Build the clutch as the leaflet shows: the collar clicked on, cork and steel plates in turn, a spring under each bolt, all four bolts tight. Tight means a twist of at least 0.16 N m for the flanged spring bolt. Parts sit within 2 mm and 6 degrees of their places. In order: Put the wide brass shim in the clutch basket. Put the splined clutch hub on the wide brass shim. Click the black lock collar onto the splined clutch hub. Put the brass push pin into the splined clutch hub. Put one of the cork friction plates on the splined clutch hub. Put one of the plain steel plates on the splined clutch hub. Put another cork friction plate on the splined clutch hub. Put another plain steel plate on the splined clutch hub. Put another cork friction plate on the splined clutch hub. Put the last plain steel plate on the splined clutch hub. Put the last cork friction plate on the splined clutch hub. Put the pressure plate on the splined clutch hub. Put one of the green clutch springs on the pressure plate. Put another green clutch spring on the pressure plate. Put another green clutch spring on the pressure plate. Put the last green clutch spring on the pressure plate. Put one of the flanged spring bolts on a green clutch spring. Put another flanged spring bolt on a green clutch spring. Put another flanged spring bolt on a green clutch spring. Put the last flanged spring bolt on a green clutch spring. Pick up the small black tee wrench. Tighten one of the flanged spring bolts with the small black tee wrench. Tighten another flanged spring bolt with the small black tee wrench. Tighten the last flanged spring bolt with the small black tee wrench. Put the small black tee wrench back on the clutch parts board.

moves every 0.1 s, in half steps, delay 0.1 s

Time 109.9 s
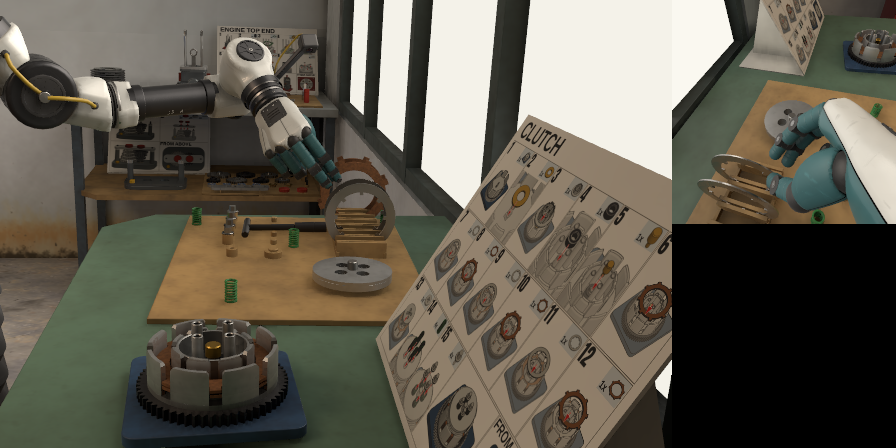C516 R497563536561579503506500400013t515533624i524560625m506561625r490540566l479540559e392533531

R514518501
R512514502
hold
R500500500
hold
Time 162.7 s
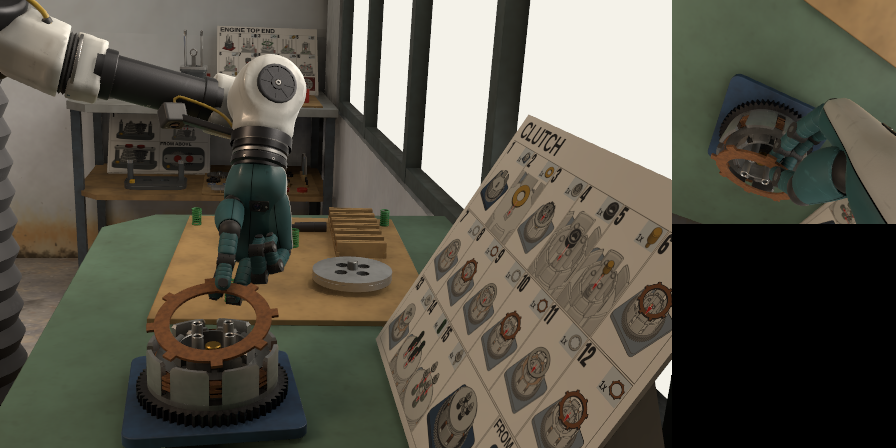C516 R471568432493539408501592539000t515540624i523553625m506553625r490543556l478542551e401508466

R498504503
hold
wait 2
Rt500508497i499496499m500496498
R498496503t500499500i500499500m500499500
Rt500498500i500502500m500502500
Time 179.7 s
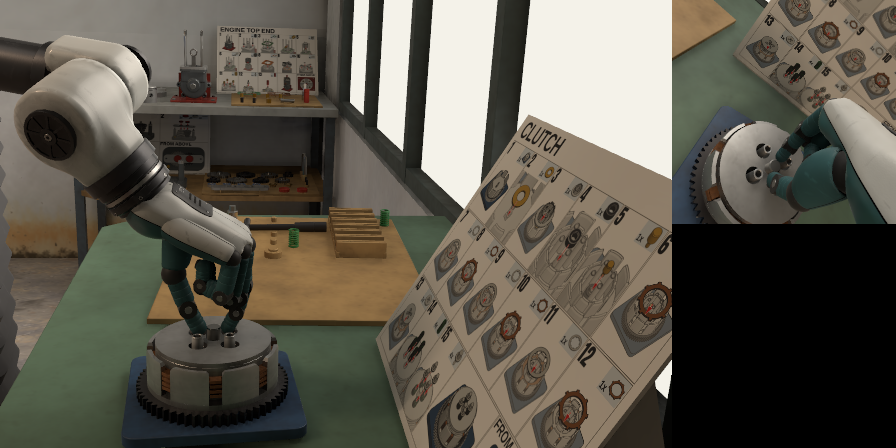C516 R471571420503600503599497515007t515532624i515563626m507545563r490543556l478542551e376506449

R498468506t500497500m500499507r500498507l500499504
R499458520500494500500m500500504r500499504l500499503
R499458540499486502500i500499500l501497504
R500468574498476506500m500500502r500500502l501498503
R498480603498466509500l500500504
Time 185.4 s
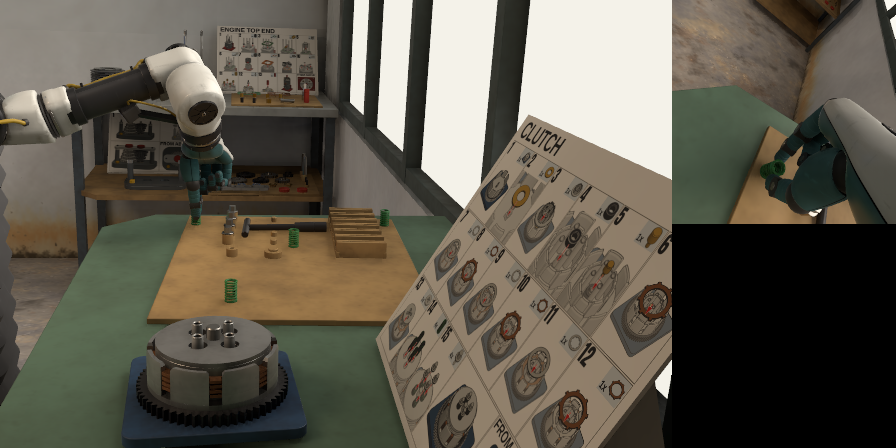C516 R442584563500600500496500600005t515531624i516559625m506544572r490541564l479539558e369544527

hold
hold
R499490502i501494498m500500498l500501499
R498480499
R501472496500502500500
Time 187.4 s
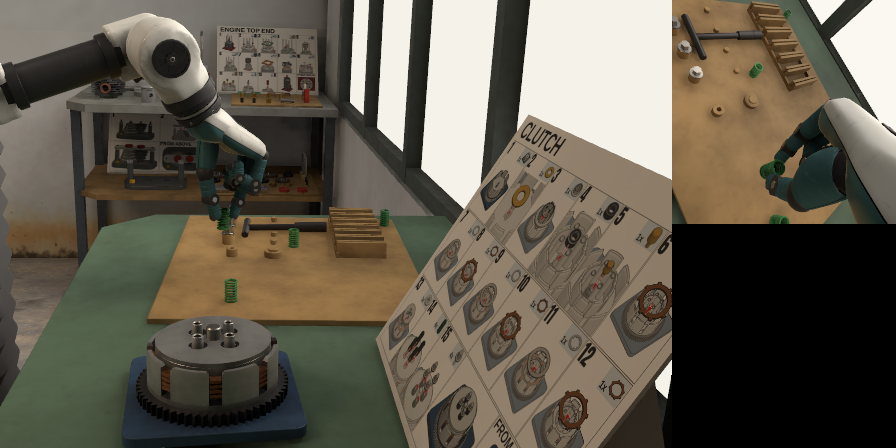C516 R464565493495600495582507556004t515532625i516559626m506544568r490542560l478540554e371527464

R530480378494544498500
R529480377495544496500
R524480376498546496500
R521480377498550496500
R517484376499552494500
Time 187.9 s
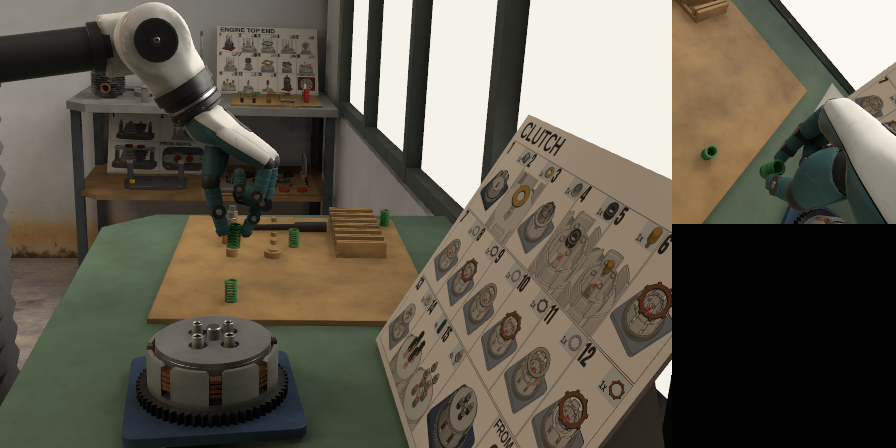C516 R471561460494600494598507519004t515532625i516559626m506544568r490542560l478540554e371514451

R513486380501552493500
R508490384503550492500
R504496396503548492500
R500504416502540494500
R499512440502528494500
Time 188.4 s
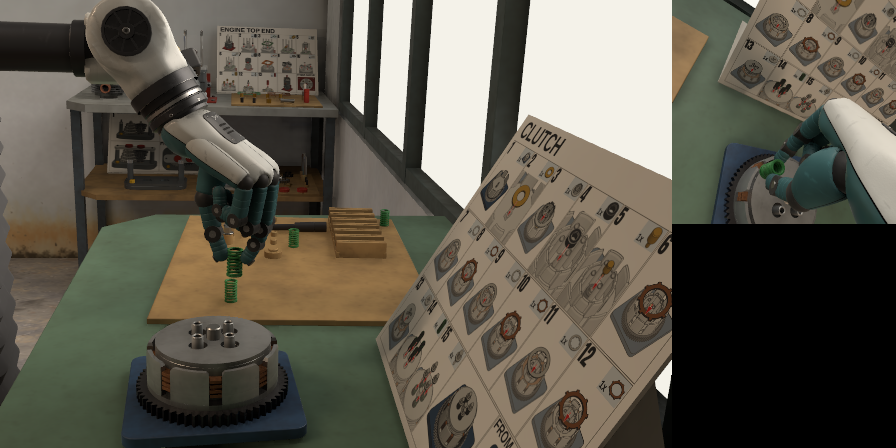C516 R474559430498600499597502475004t515532625i516559626m506544568r490542560l478540554e371508448

R498522468501516496500
R496526489
R496516502
R498502503497500500500
hold
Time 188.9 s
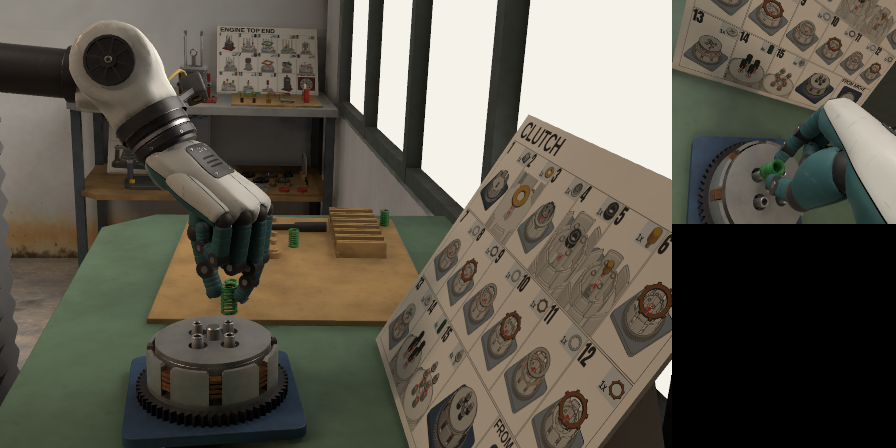C516 R474564424500600500594500466004t515532625i516559626m506544568r490542560l478540554e372510449

hold
hold
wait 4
R498498503t501509497i501493498m500500498r500500499l501501499
R498504503499500502500t501510497i501492498r499500498
R498508503496500502500m500501498
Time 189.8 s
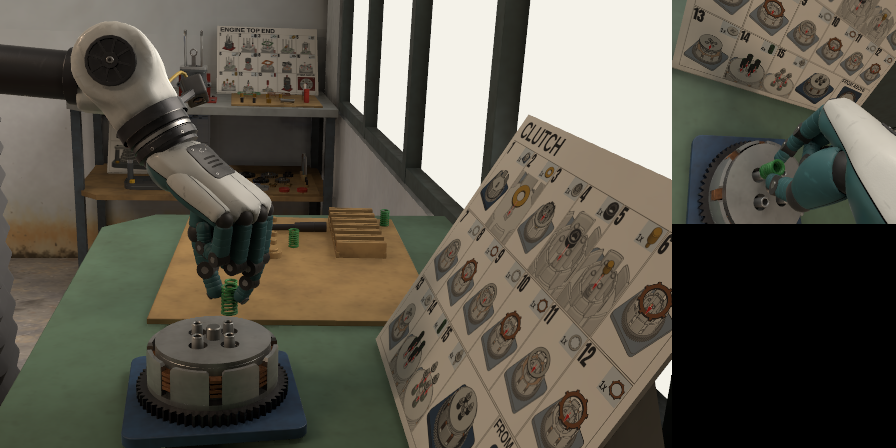C516 R474565424499600499594501466004t515533624i516559626m506544567r490542559l479541554e372511450

R499506502t501508498m500501498r500501498l500500499
R497504500
R497504500
R498504503
R498504503
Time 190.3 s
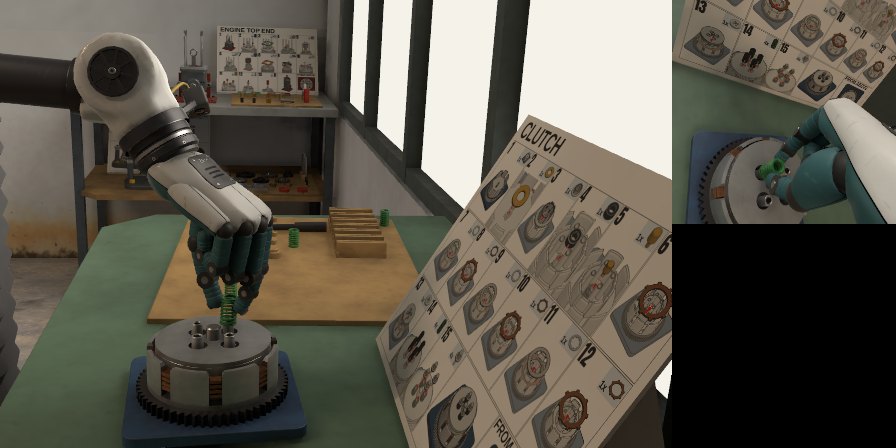C516 R474567424499600498594501466004t515533624i516559626m506545565r490542558l479541553e373513452

R498504503
R499506502
R499504502
R499504502
R498504503
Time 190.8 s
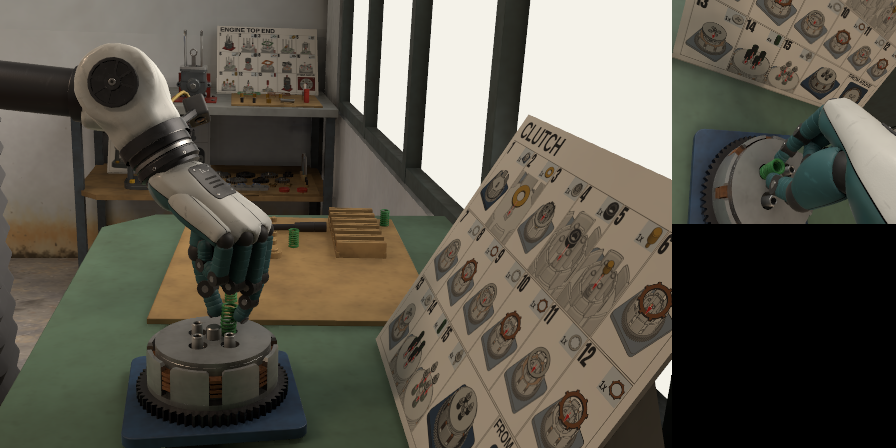C516 R474569424499600498594501466004t515533624i516559626m506545565r490542558l479541553e373514453

R498496503
hold
hold
hold
hold
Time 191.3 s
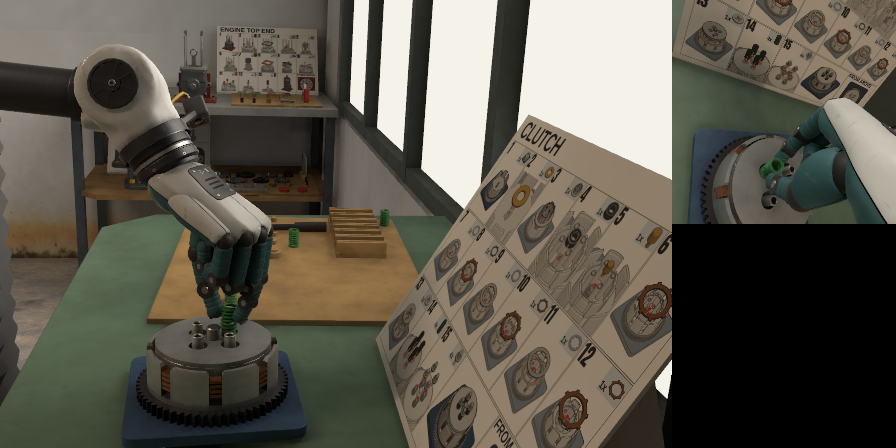C516 R474569424499600498594501466004t515533624i516558626m506545565r490542558l479541553e373514453

hold
R498494503i501493498
R498492503t500505498i501495498m500499501r500500501
R495492503r500499501l500500501
Rm500499502r500499502
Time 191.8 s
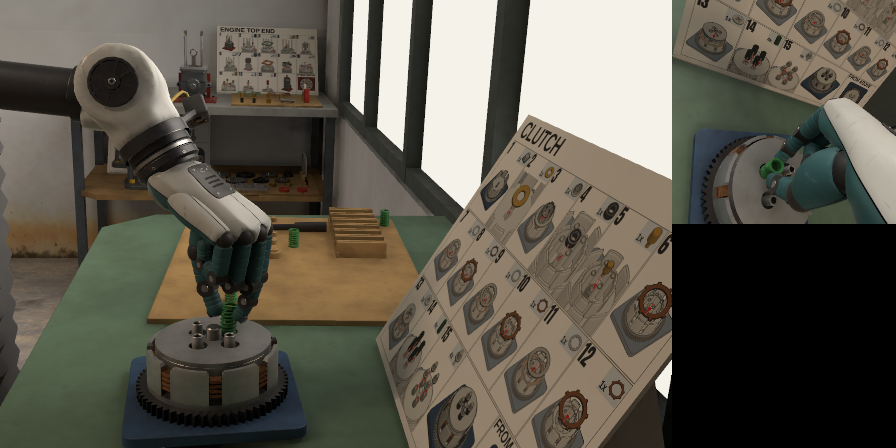C516 R474569424499600498594501466003t515533624i516559626m506544566r490542558l478541553e372514452

R495494503502500501500t501505499l500500502
hold
hold
hold
R498498503
R499498502497502500500
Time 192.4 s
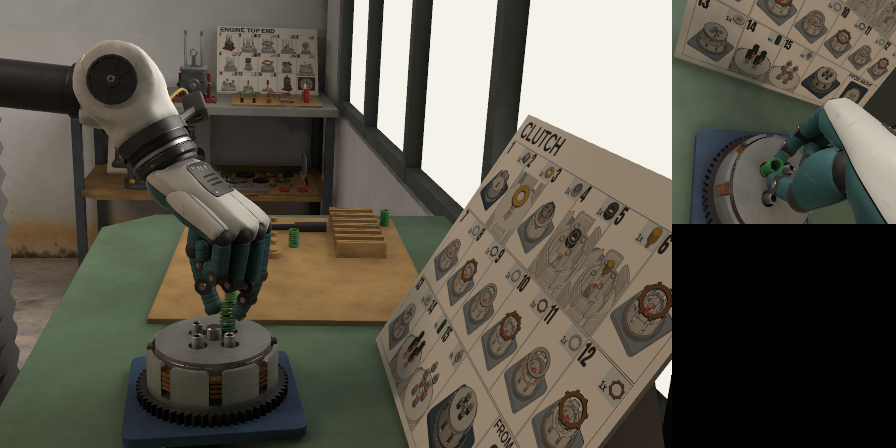C516 R473569424498600499594501466003t514533624i516559626m506544567r490541560l478541555e372513452

R499500502
R499502502
R499502502
R499502502
R499504502
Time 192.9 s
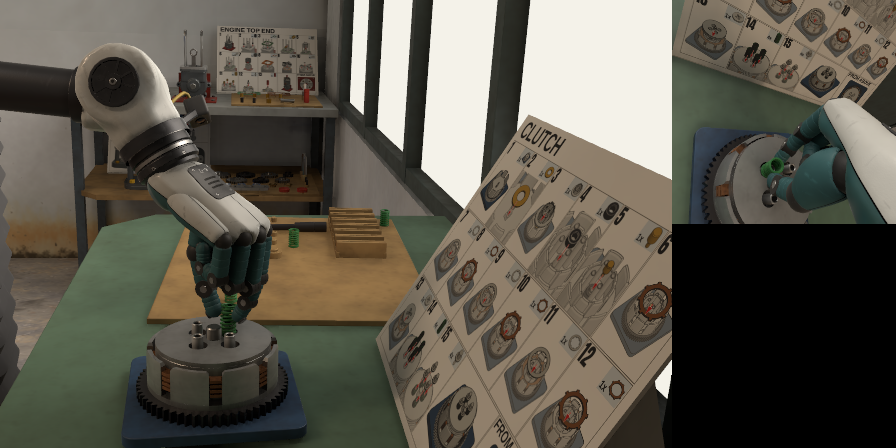C516 R474570424498600497594501465003t514533624i516559626m506544567r490541560l478541555e373514453

R498504503
R498504503t502505499m500500501
R498496503t503507498i501494498
Rm500501500l501500499
Rm500500499
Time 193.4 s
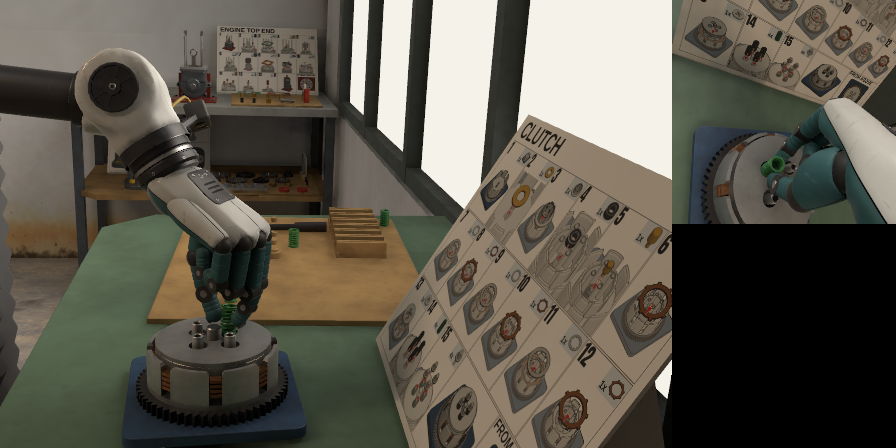C516 R473570424498600497594501465002t515534624i516558626m506544568r490541560l478541555e373515453

Rt502505499i501493498r500500499
Rm500500499
hold
Rt502507498i501492498
R500492503500498500500m500500499r499501499l500500499
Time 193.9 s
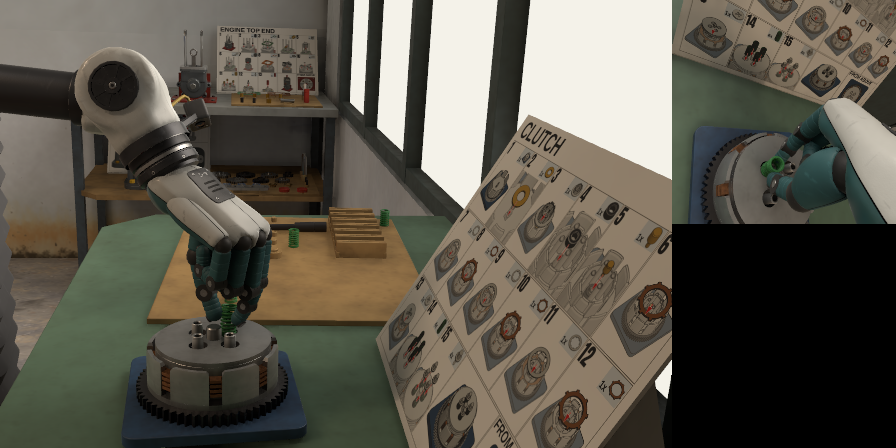C516 R474570424498600497594501465002t515534624i516558626m506544567r490541559l479541554e373515453

R502492501501498498500m500500498
R504492501
R504494501i501494498r500500499l500501499
Rt503506499i501495499
Rt503507498m500500501r500500501l500500501
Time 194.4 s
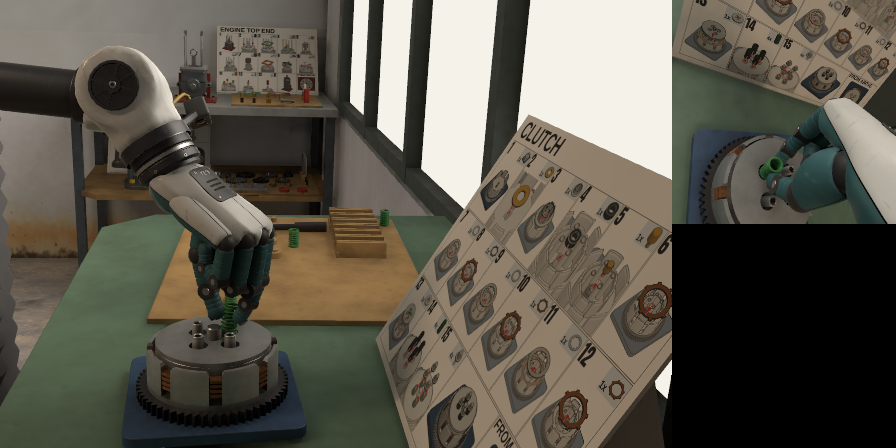C516 R474570424498600498594501466003t515533624i516557625m506544565r490542558l478541552e374514454

Rt503508498i501495498r500500501l501500501
Rt503509498i501494498
Rm500500499r500500499l500500499
Rl500500499
hold
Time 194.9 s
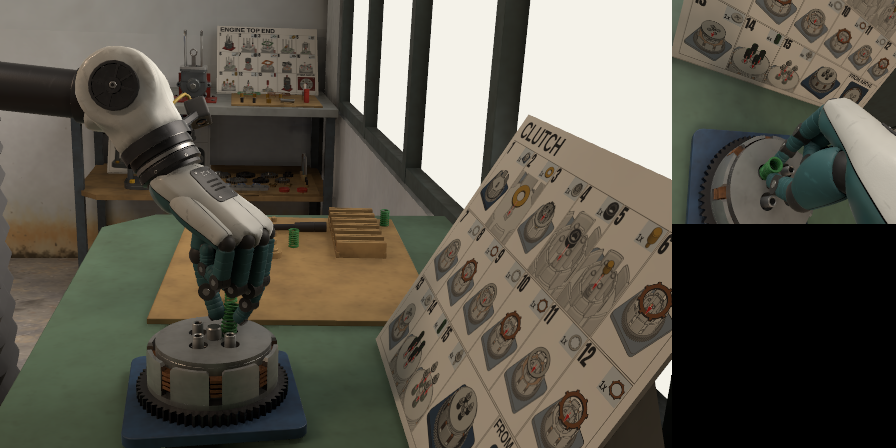C516 R474570424498600498594501466002t515533624i516557626m506544565r490542558l478541552e374514454

hold
R500500503
R500502503
R502502504
R500504503
R499506504
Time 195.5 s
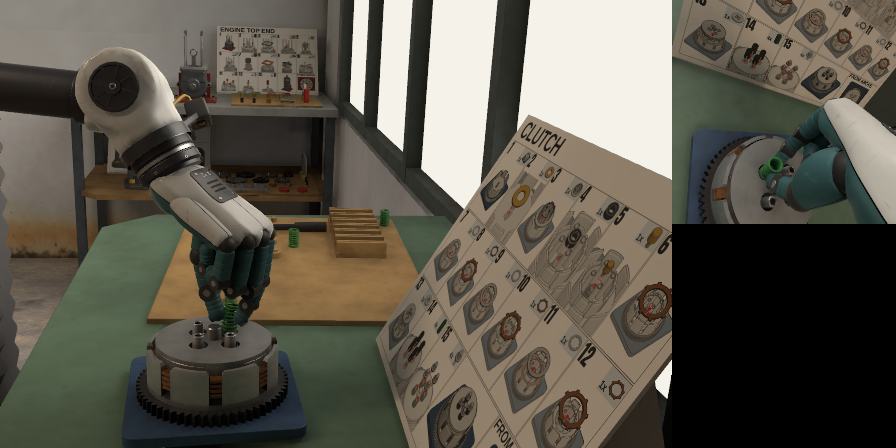C516 R474570424498600498594501466002t515533624i516557626m506544565r490542558l478541552e374515454

R500496503
hold
hold
R502496504
hold
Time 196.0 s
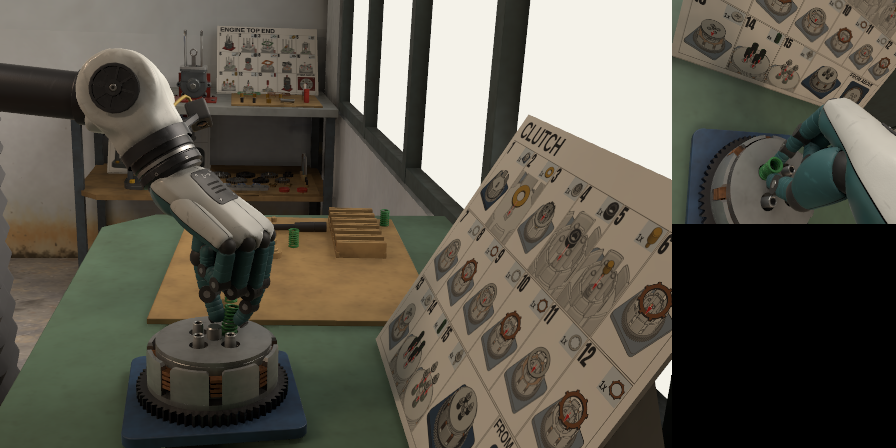C516 R474570423498600498594501466003t515533625i516556626m506544565r490542558l478541552e374515454

hold
R500494503
R498492503
R496492502
R494492501
hold
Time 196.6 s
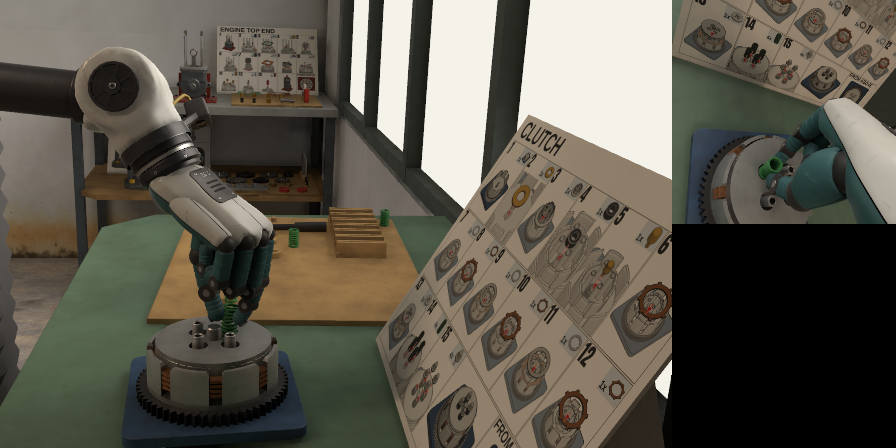C516 R474570423498600498594501466002t515533625i516557626m506544565r490542558l478541552e373514453

R496496502t502506498i500496499m500500501
Ri500497499m500500502r500500501l501500501
Rr500500502l501499502
Rt501505499m500500502
hold
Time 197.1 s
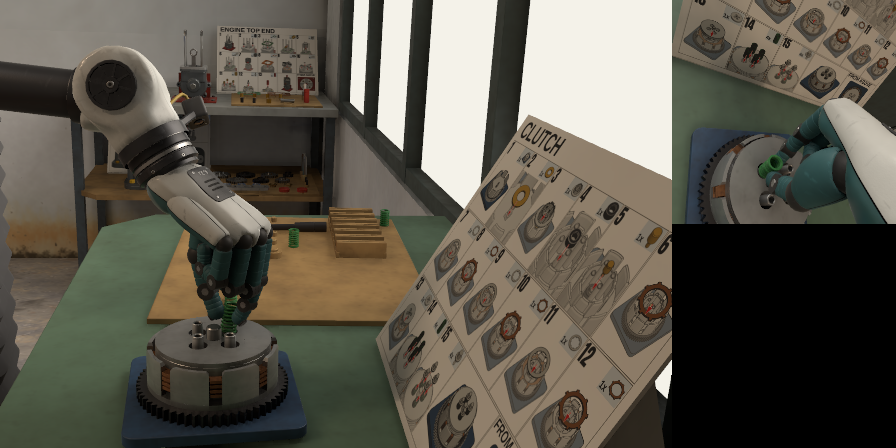C516 R474570423499600498594501466002t516534624i516558626m506544566r490542559l479541554e373514453

hold
hold
R498498503499502502500
R496500505
R499502504
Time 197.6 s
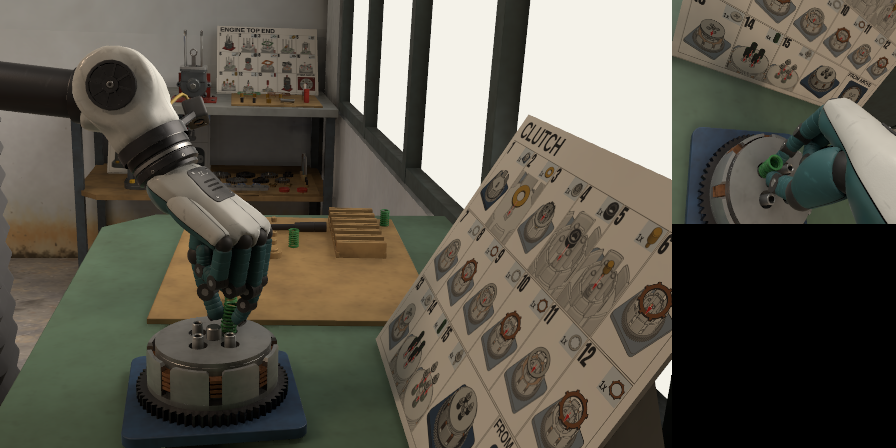C516 R474570423498600498594501465002t516534624i516558626m506544567r490542560l479540554e373514453

R498502503
R498502503
R498502503
R499502504i501495498
R499496502t501506498i501493498
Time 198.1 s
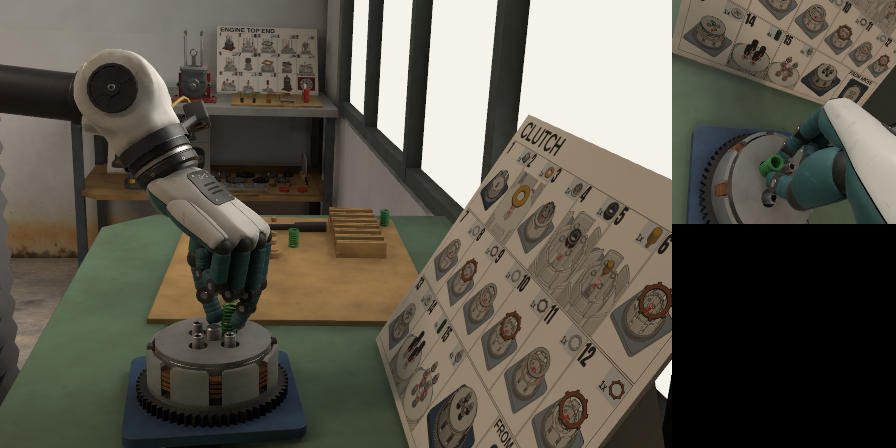C516 R474571423498600498594501465002t515534624i516558626m506544567r490542560l479540554e373515454

Rm500500499r500500499l500500499
hold
Rl500501499
Rt502507498i501494498m500500499r500500499
hold
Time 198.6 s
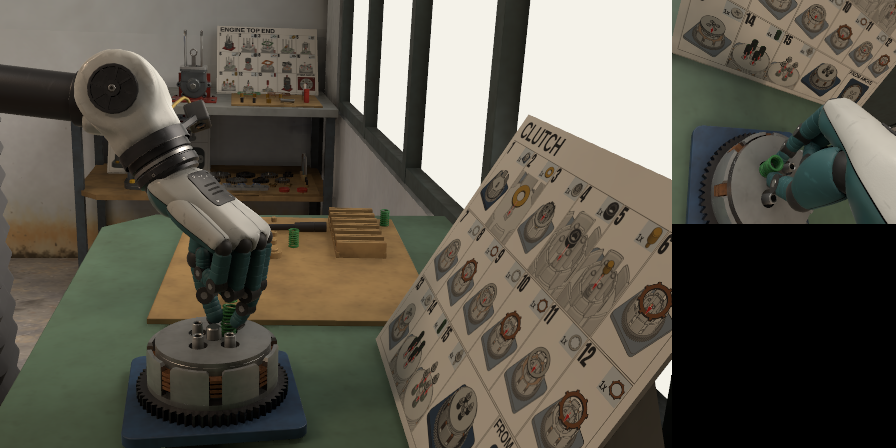C516 R474571423498600498594501465002t515534624i516557626m506544566r490542558l478541553e373515453

Rt502504499i501496499
R499494504500498500500m500500501r500500501
R499492504l500499501
R499492507
R503494510501500498500
R503494510
R503494510t502506499i500494498m500500501
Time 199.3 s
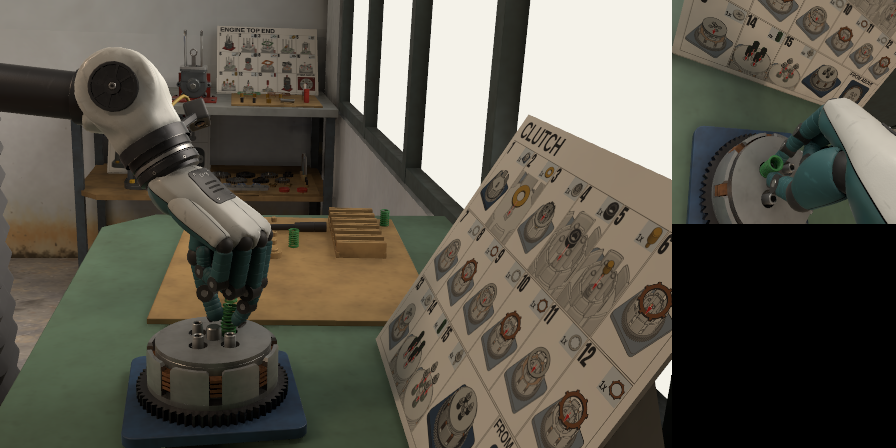C516 R474570424498600498594501466002t515534624i516558626m506544567r490542559l478540554e373515453

hold
Rt503508498i501493498m500500499r500500499
Rm500500498l501501499
Rr500501498
Rm500500498
Rl500500499
hold
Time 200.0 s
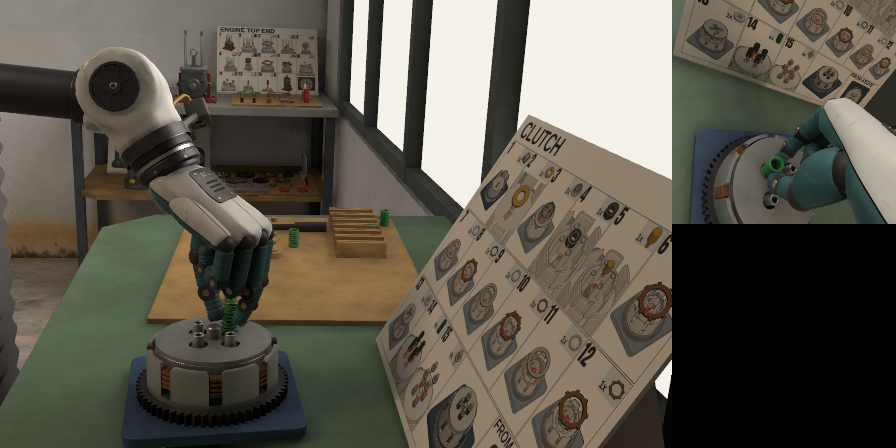C516 R474570424498600498594501466002t514534624i516558626m507544565r490543558l479541552e373515453

R502496507
R502498507
R502500507
R502500507
R502502507t505508498
R500496503500500500500
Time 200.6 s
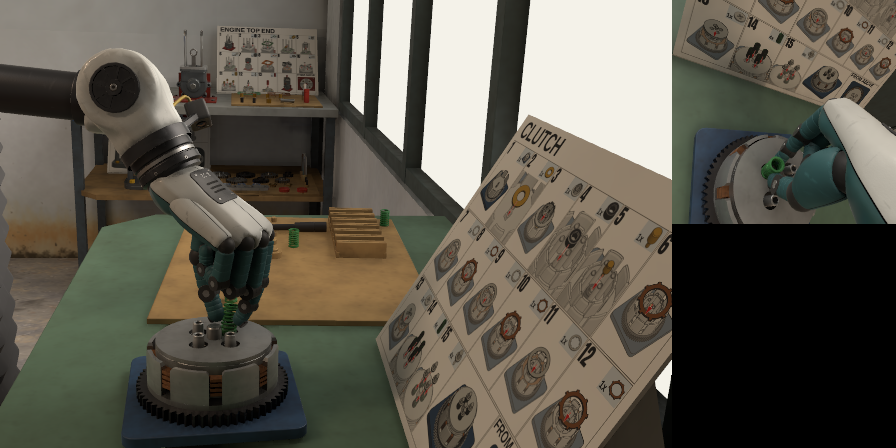C516 R474570424498600498594501466002t514534624i516557626m507544565r490543558l478541552e374515454

hold
hold
hold
hold
hold
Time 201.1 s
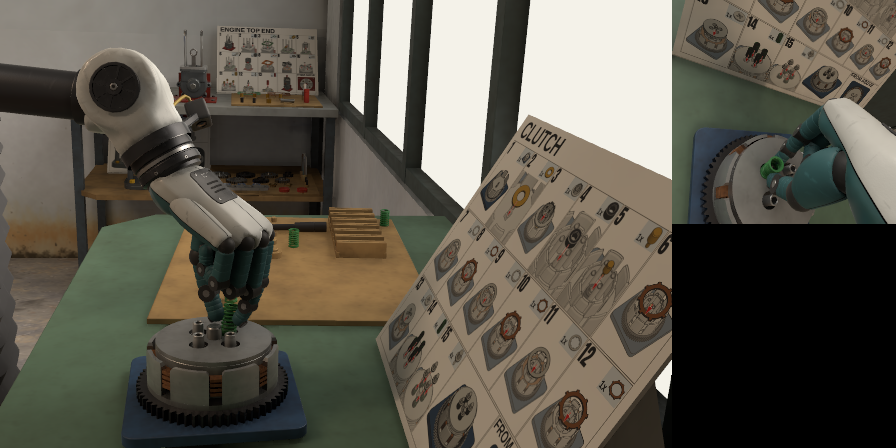C516 R474570424498600498594501466002t514533624i516557626m507544565r490543558l478541552e374515454

R499496502
hold
R499496504
hold
Rt504507498i501494498
Rt501503499i500497499
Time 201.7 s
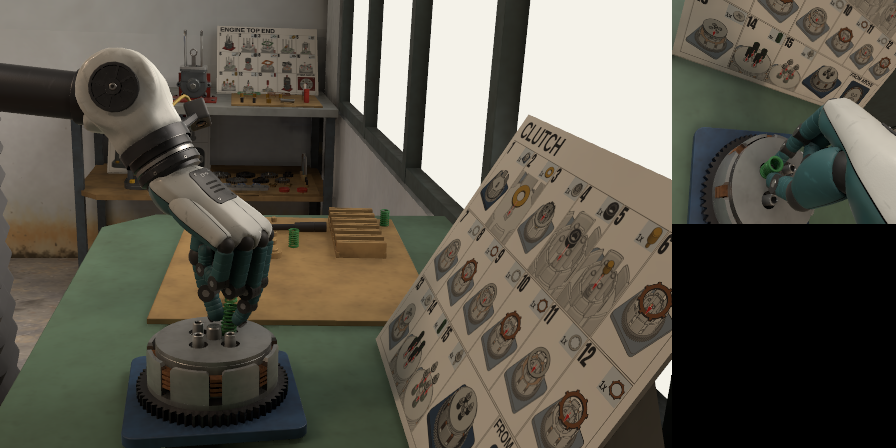C516 R474570424498600498594501466002t515534624i516557626m507544565r490543558l478541552e374515453

R501496506t500499500i500501500
Rt500497500i500503500
Rt501496500i500505500
Rt501492500i499510500m500500502r500500502l500500502
Rt501493500i499508500m500501504r500500503
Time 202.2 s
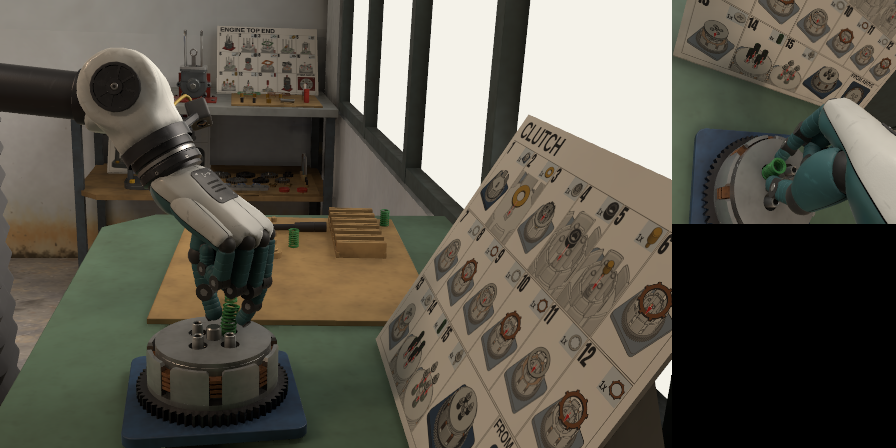C516 R474570424498600498594501466010t515529624i516562626m507544565r490542558l478541553e374515454

Rt500498500i499505500m500500505r500498506l500498505
Rm500501504l500499504
Rm500500502r500499502l500500503
Ri500499500m500500502r500500502l501500502
R498492503m499500502r500500502
R498486503l500500501
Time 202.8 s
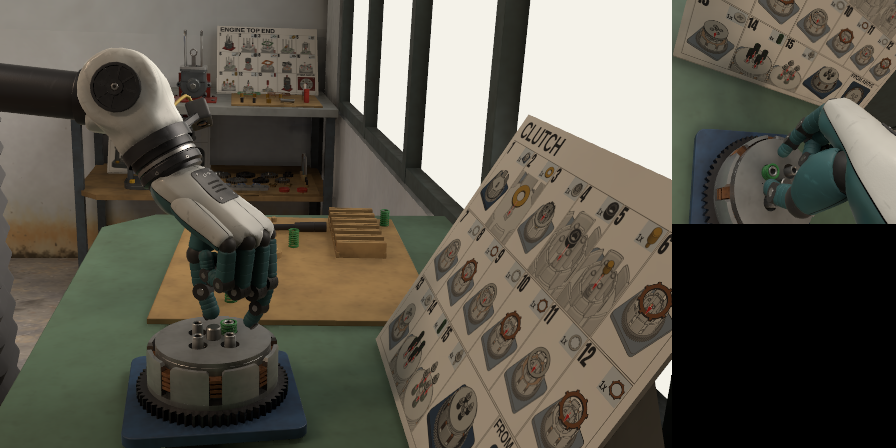C516 R474570424498600498594501466015t515526625i515567626m507545571r490541564l479540558e374515454

R499478502m500500502r500500502l500500501
R499472502
R496470502
R496468502m500499501
R498476503
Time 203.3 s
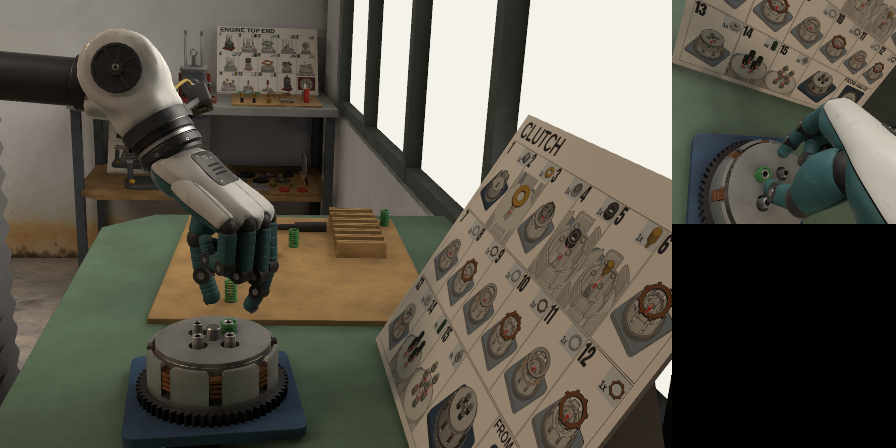C516 R474565424498600498594501466014t515526625i515567626m507545573r490541566l479539559e373511451

R499486502m500499501
hold
hold
R499480502
R498462503
R498442503
